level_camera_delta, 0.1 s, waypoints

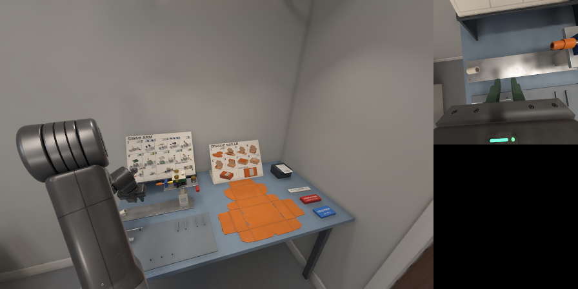R -406 565 577, -8 91 40, 98 0 21, 22. Camera 707, 0 40 92, 100 0 0

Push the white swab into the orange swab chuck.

R494518479489454495500
